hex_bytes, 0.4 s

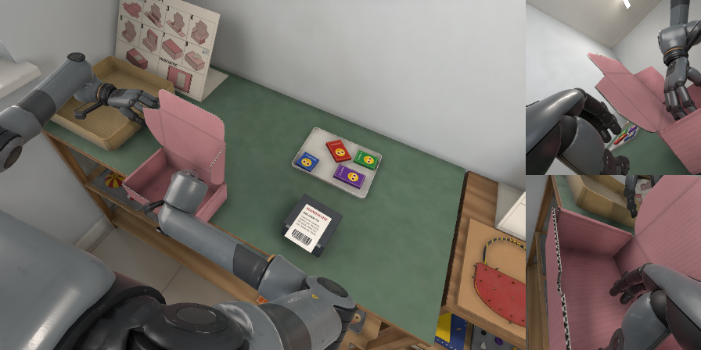R -167 743 443, -1 100 0, -27 0 96, 78, tips 16 -1 123, 28 94 125, 6 94 125, -17 94 121. L -282 664 656, 70 68 -21, -66 73 18, 28, tips 17 -24 123, 26 -69 125, 6 -69 124, -15 -70 121. Base. Camera 773, 6 81 58, 100 -7 0

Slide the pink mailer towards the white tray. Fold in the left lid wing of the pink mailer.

8027EA7F4800800800306800800800800800800800800800800800800800800800800800800B41800800800800800800800800800800800800800800800
